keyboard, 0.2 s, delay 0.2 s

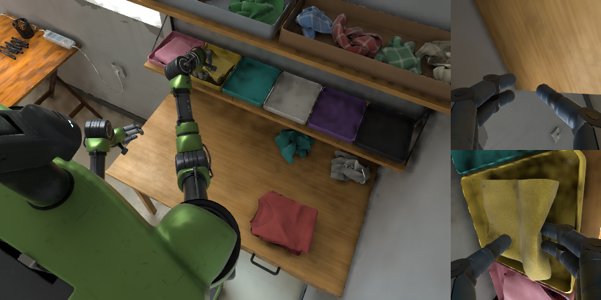R -64 862 895, 26 83 49, -40 56 -73, 34, tips 0 -26 145, 12 25 146, -12 25 147. L -368 1045 685, 52 64 57, -66 72 -21, 25, tips 0 21 145, 12 -20 146, -12 -20 146. Base. Camera 2017, 1 86 50, 100 -1 0

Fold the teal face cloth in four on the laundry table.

R> a4 r11 s9 x1
